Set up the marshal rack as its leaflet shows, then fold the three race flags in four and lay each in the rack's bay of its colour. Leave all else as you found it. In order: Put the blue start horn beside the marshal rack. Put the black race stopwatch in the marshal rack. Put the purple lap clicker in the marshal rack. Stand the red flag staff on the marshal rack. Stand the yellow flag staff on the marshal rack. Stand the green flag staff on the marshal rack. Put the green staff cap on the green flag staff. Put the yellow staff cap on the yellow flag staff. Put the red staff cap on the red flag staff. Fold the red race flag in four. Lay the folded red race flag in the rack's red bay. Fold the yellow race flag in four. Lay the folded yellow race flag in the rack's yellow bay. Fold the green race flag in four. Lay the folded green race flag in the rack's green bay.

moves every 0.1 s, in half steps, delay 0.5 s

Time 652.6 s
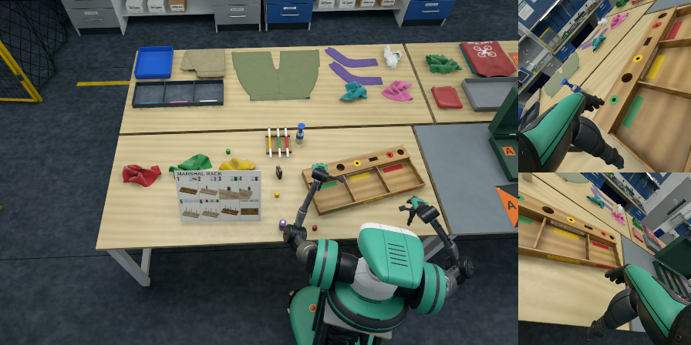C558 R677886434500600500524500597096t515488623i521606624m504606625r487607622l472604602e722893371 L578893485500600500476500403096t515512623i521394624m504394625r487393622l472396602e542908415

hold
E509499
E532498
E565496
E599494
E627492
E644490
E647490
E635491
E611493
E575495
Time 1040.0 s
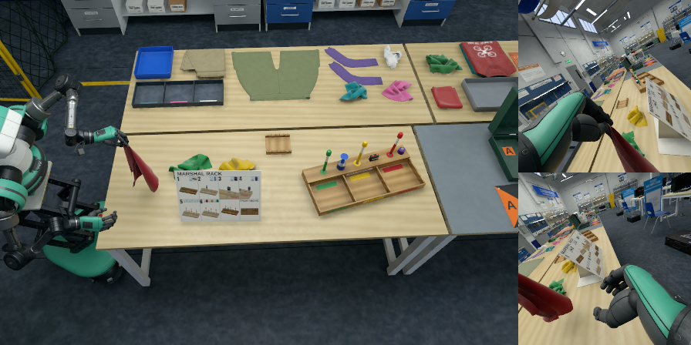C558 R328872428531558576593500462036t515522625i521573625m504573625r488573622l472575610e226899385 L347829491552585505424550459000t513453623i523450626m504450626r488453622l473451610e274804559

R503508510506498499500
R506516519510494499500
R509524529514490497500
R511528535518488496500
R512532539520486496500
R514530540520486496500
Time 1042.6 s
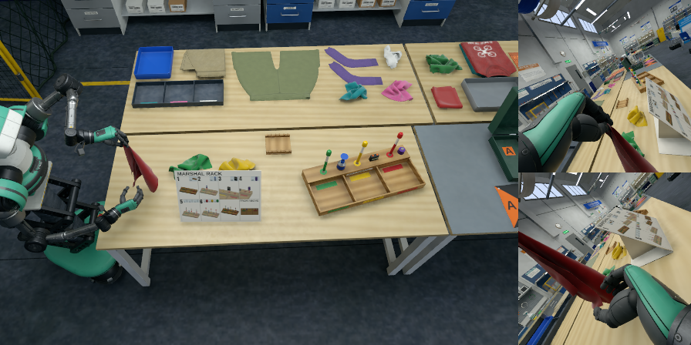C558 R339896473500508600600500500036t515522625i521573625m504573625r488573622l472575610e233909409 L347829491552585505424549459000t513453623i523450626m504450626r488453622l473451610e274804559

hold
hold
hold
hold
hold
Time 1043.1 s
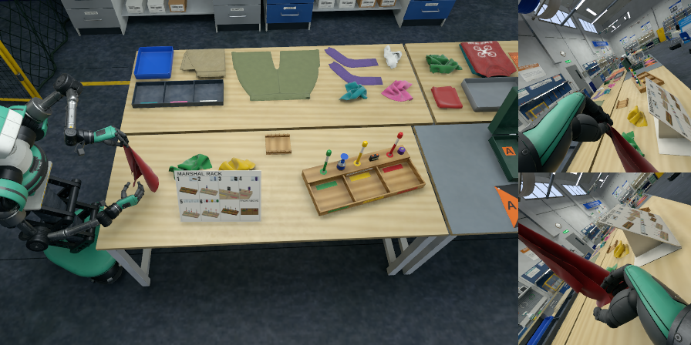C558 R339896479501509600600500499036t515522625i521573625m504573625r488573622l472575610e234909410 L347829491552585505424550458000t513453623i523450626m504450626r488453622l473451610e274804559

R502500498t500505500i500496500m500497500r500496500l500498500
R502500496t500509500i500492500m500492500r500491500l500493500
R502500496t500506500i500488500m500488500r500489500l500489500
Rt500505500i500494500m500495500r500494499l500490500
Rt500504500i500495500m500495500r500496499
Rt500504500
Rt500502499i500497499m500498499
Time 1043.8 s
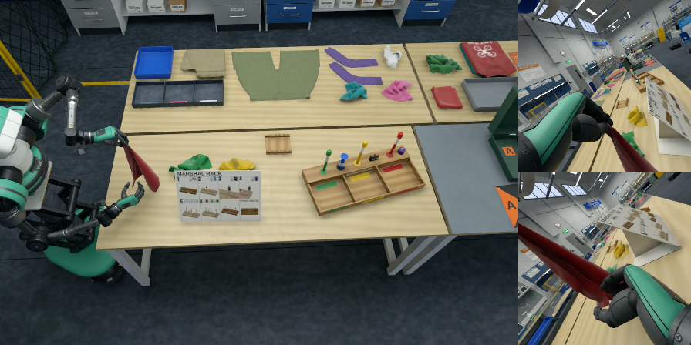C558 R339896478501509600600500499032t515524625i521571625m504571625r488571622l472574610e234909410 L347829491552585505424550459000t513453623i523450626m504450626r488453622l473451610e274804559

Rt501510497i500493498m500496499r500493500l500493500
Rt500505500i500495500m500495500r500496500l500494500
Rt499502501i500497501m500496501r500496500l501493500
Rt499500502i500498501m500496501r500496500l501495499
Rt500503500i500495500m500495500l500494500
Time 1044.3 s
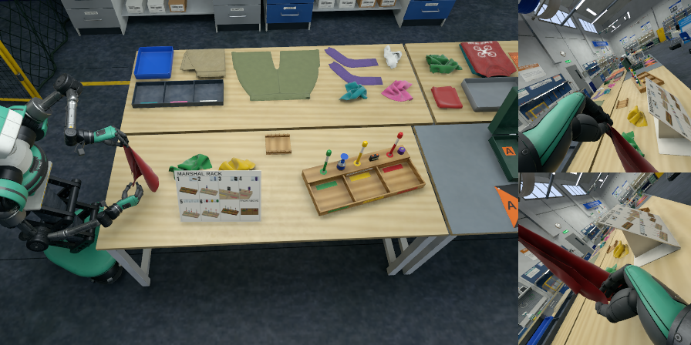C558 R340896478501509600600500499014t515532625i521561626m504561625r488561621l472563610e234909410 L347829491552585505424550459000t513453623i523450626m504450626r488453622l473451610e274804559

Rt500505500i500494500m500494500r500496500l500494500
Rt500506499i500494499m500494499r500495500
Rt500505500i500494499m500494500
Rt500507500r500495500
Rt501510497i499494498m500498499
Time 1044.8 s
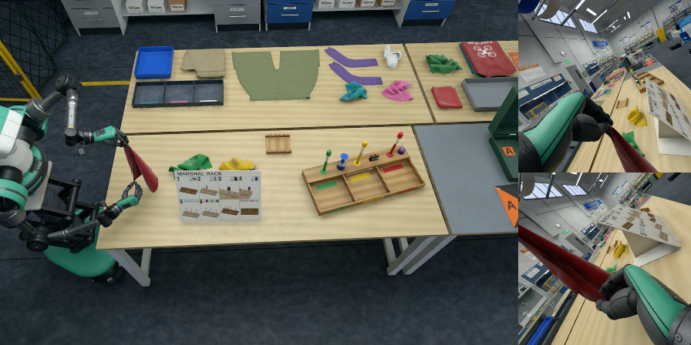C558 R340896478501509600600500499003t515537625i521555626m504555626r488555621l473554609e234909410 L347829491552585505424550459000t513453623i523450626m504450626r488453622l473451610e274804559

Rt502526489i498486494m501493495
Rt505538480i497479490m501489493
Rt506541477i498477488m501488493
hold
Rt505540478i497478489
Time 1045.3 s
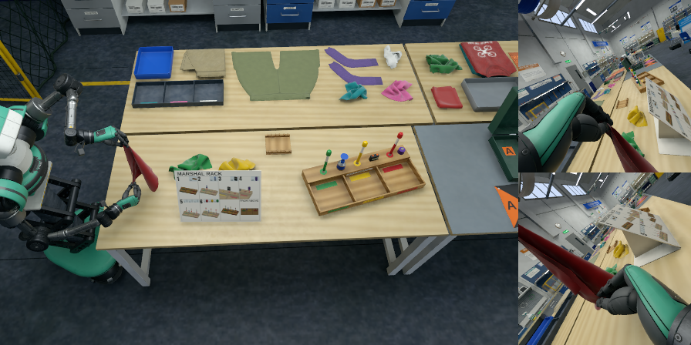C558 R340896478501509600600500499000t515539626i521550626m504549627r488548622l472549610e234909410 L347829491552585505424550459000t513453623i523450626m504450626r488453622l473451610e274804559

hold
hold
hold
hold
hold
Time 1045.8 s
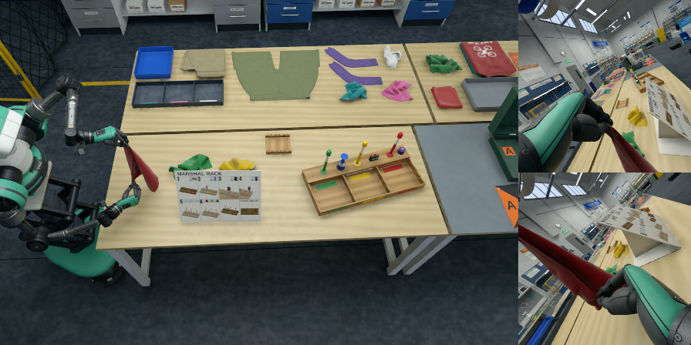C558 R340896478501509600600500499000t515541625i522549625m507549626r488547621l472549610e234909410 L347829491552585505424550459000t513453623i523450626m504450626r488453622l473451610e274804559

hold
hold
hold
hold
hold
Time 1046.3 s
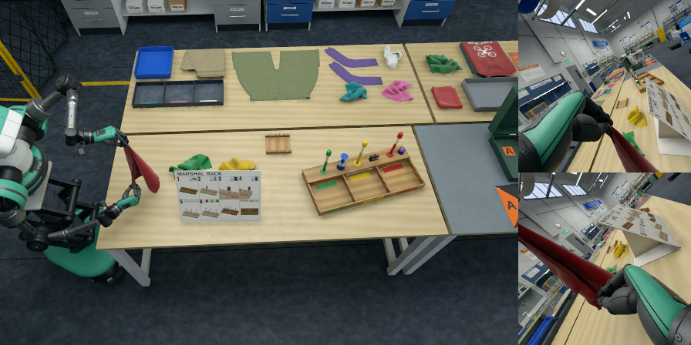C558 R340896478501509600600500499000t515541625i521549625m507549626r488547621l472549610e234909410 L347829491552585505424550459000t513453623i523450626m504450626r488453622l473451610e274804559

hold
hold
hold
hold
hold
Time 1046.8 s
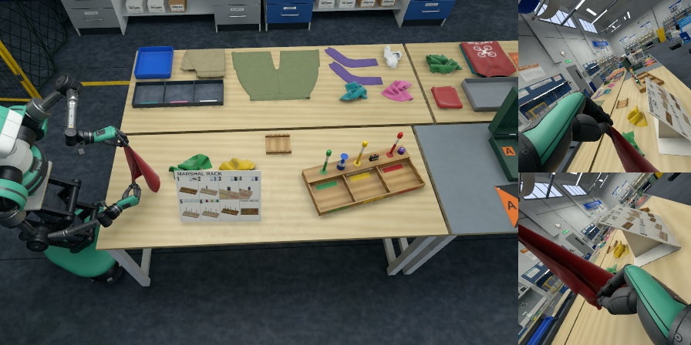C558 R340896478501509600600500499000t515541625i521549625m507549626r488547621l472549610e234909410 L347829491552585505424550459000t513453623i523450626m504450626r488453622l473451610e274804559

hold
hold
hold
hold
hold
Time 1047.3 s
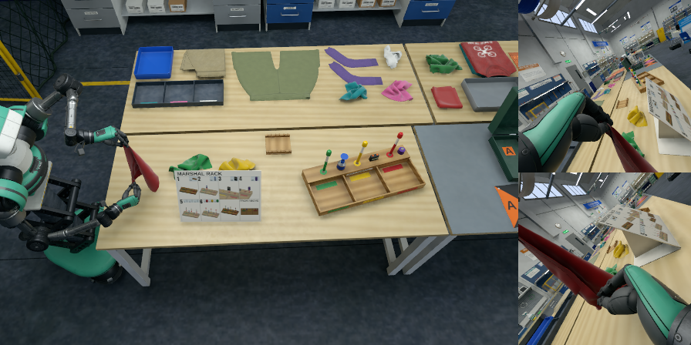C558 R340896478501509600600500499000t515541625i521549625m507549626r488547621l472549610e234909410 L347829491552585505424550459000t513453623i523450626m504450626r488453622l473451610e274804559

hold
hold
R499492488492500499500 L498500502498504502500
R498486476486498499500 L494502503493506505500
R498476462478498500500 L491504507491510509500
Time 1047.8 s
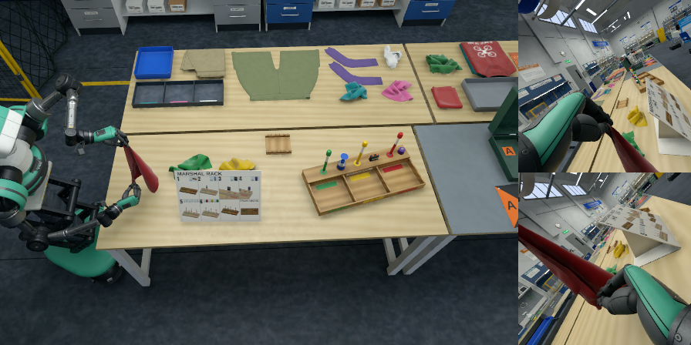C558 R340896478501509600600500499000t515541625i521549625m507549626r488547621l472549610e234909410 L347829491552585505424550459000t513453623i523450626m504450626r488453622l473451610e274804559

R498472456474498500500 L491504507489512509500e489506531
R498468452470498499500 L491504509489512509500
R498470452470498499500 L491504509489512511500
R498470452470500499500 L491508511491512511500
R498470456472500499500 L491508511491512509500
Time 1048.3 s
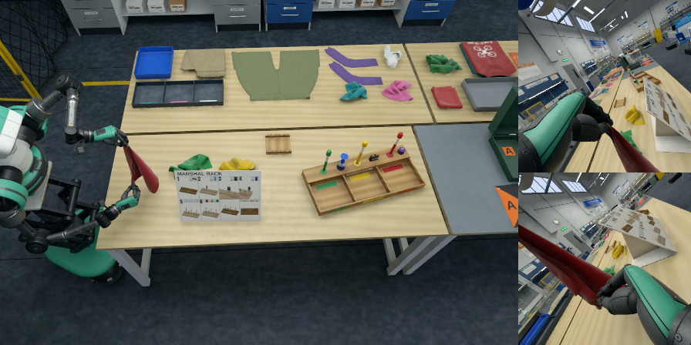C558 R339895475500515599600500500000t515541625i521549625m507549626r488547621l472549610e235908407 L346829491550586502421547459000t513453623i523450626m504450626r488453622l473451610e274805560

R496468459472498499500 L489510509491512509500
R494466461472498497500 L489508509493512507500
R494466461470498497500 L487508509493510507500
R494468461470500497500 L489510511493510507500
R496468461470500497500 L489510511491510509500
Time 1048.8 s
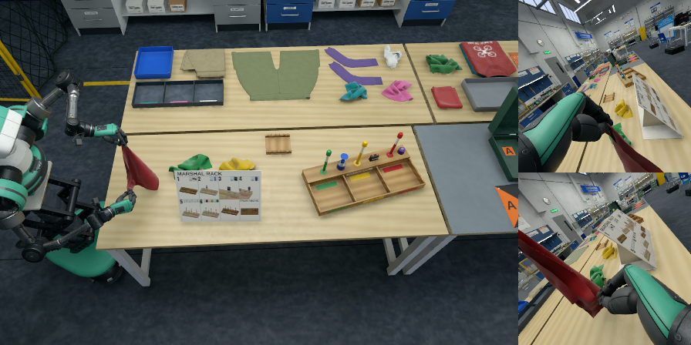C558 R339888462500539592600499501000t515543625i522550625m507549626r488547621l472549610e239903395 L344831493542590489414536465000t513453623i523450626m504450626r488453622l473451610e271807568

R495466463472500497500 L489512509491510509500
R493468467472498497500 L489516507493510509500
R493470471472500497500 L489524507493510507500
R492472473470500497500 L487530507493510505500
R494472473470500497500 L487534507493510505500
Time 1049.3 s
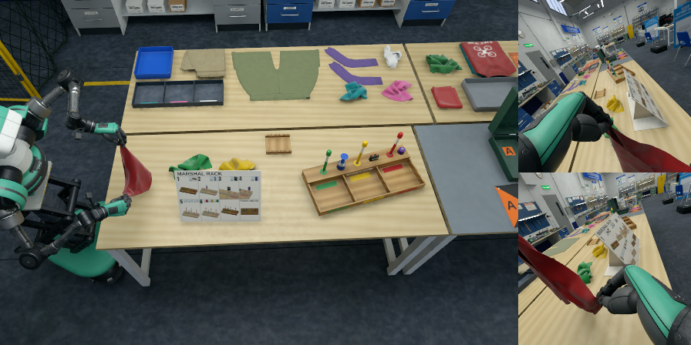C558 R338881452500561579600498501000t515543625i522550626m507549626r488547621l472549610e245896384 L341834495534592479408528471000t513453623i523450626m503450626r488453622l473451610e269811575

R494472473470500497500 L487536507495508508500e486516523
R494474473472502497500 L487534509495508508500
R494474475472502497500 L487534509493508507500
R494472475470502497500t505537479 L487532507493510505500
R494478481470500497500 L487540507493508505500
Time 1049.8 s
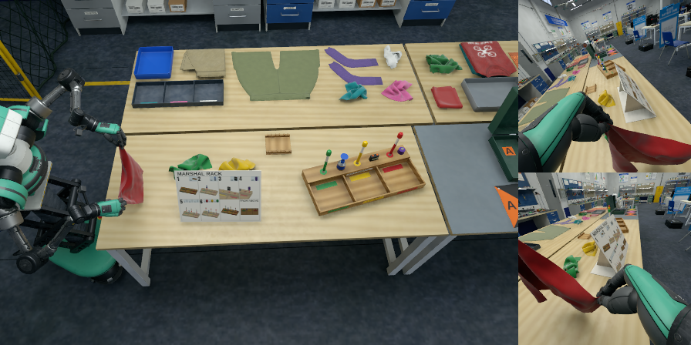C558 R336874443502579561600496502000t515543625i522550626m507549626r488547621l472549610e250887377 L338839496526592471405520478000t513453623i523450626m503450626r488453622l473451610e266816581

R493482485470500497500 L488546503493508505500
R493486489472500497500 L488552503493508505500
R493486491472500497500 L486552503496508504500
R493490493474500498500 L486548503496506504500e487518515
R495490493478500498500 L488540501496504504500
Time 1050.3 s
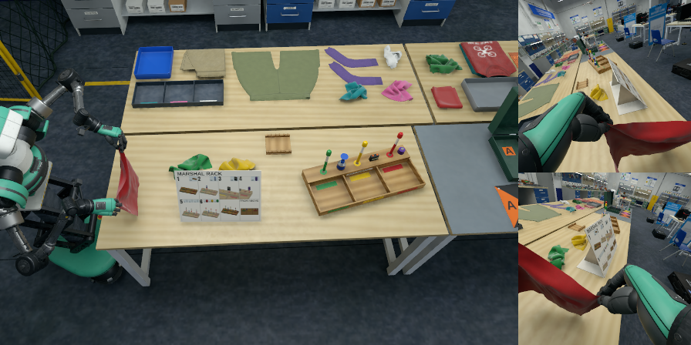C558 R335868436505592539600494502000t515544624i522551626m507550626r488547621l472549610e256878371 L334848498518592465402514485000t513453623i523450626m503450627r488453622l473451610e263821586

R494492495482500498500 L492530501496504502500
R496496498488500499500 L492526499498504502500
R498496498492500499500
R500498498 L500504500
L500500500
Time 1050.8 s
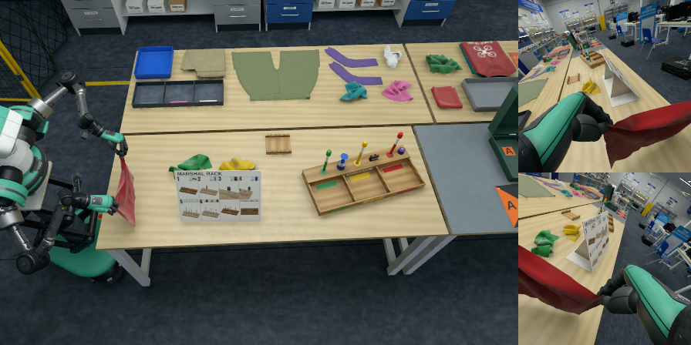C558 R333865433507598516600492503000t515544624i522551626m507550626r488547621l472549610e261870370 L331861498512591460401509490000t513453623i523450626m503450627r488453622l473451610e260828591

hold
hold
hold
hold
hold
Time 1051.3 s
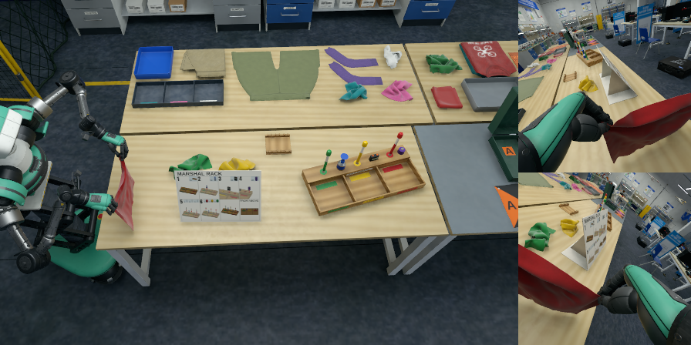C558 R333864431508599508600492504000t515544624i522551626m507550626r488547621l472549610e263868370 L330865498511590458401508492000t513453623i522450626m503450627r488453622l473451610e259830592

hold
hold
hold
hold
hold
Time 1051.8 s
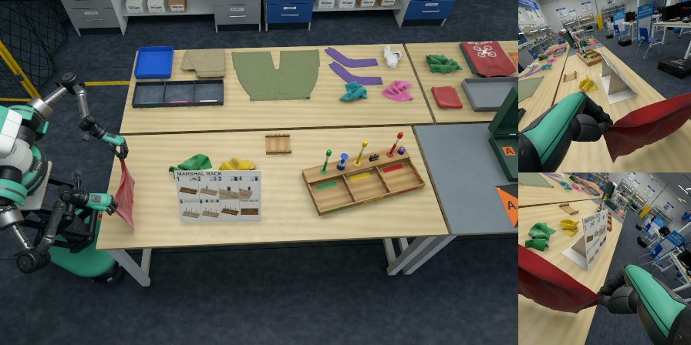C558 R333864432508599509600492504000t515544624i522551626m507550626r488547621l472549610e263868370 L329865498511590458401508492000t513453623i522450626m503450627r488453622l473451610e259830592

hold
hold
R486502499 L486504501496502500500
R472502497 L474510504492502499500
R464502497 L466512503490502499500
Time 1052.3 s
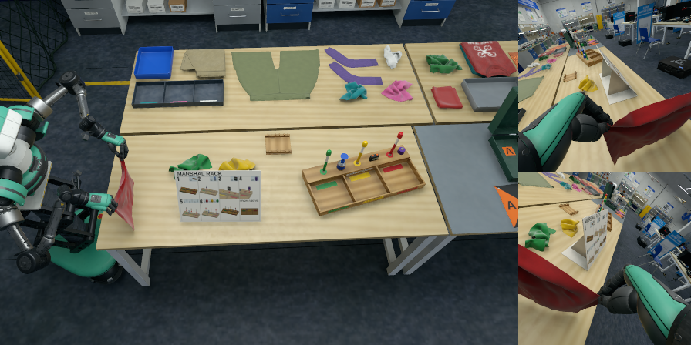C558 R333864432508599509600492504000t515544624i522551626m507550626r488547621l472549610e263868370 L329865498511590458401508492000t513453623i522450626m503450627r488453622l473451610e259830592

R462502496500498500500 L464508503490504499500
R464504495 L466510501490504499500
R467504493 L466514501490504499500
R467502493 L466514499490504499500
R468504495 L466512499490504499500
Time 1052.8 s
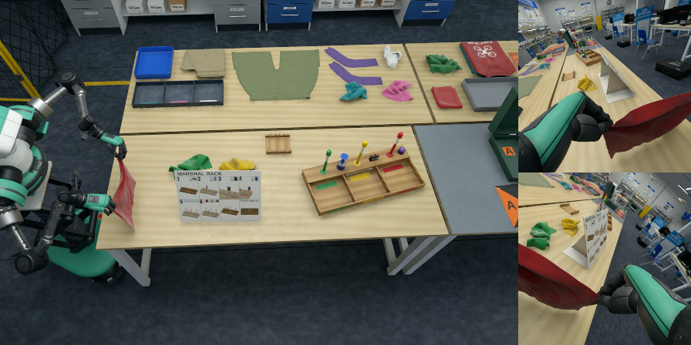C558 R329864431508599509600491504000t515544624i522551626m507550627r488547621l472549610e261868369 L326866498511589455401508492000t513453623i522450626m503450627r488453622l473451610e257831594

R476504498 L474508500
R484506499 L484508501
R490506497e492508497 L492508499
R494508499 L494508499e498496502
R502514500500500502500 L502512500500500502500
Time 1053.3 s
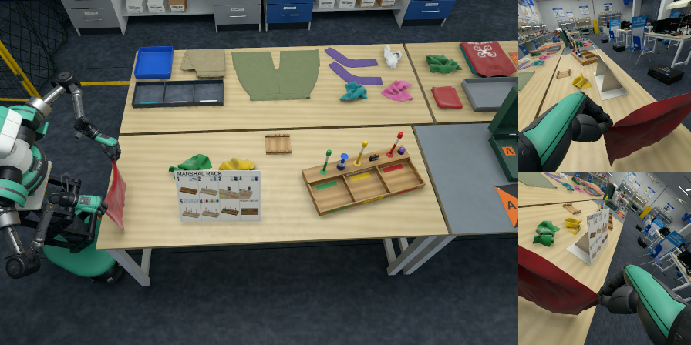C558 R321865430508599509599491505000t515544624i522551626m507550627r488547621l472549610e255867365 L317869498510584447401509495000t513453623i522450626m503450627r488453622l473451610e250835598

R512518501500500504500 L512516501500500504500
R518522502500500504500 L518520502499500506500
R520520502500500504500 L520522500499500506500
R528514501500500504500 L528514501500500504500
R536504501499500506500 L536506501500500504500
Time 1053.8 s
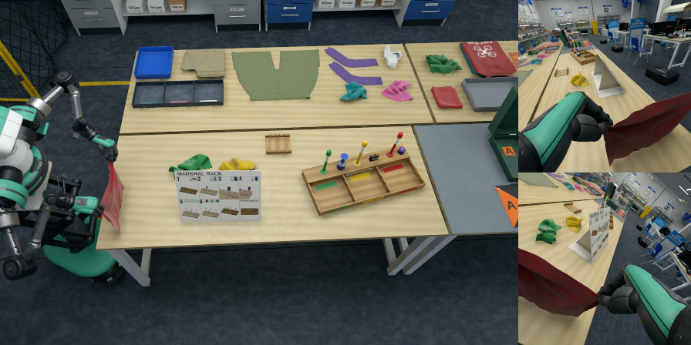C558 R317867430508599509600491505000t515544625i522551626m507550626r488547621l472549610e251868363 L314871498510583446400509496000t513453623i522450626m503450627r488453622l473451610e247836600

R542500502 L542500502500500504500
R544498502500500504500 L542500502499500506500
R542500502500500504500 L542500502
R540502502500500504500 L542502504500498504500
R538516502 L538514504
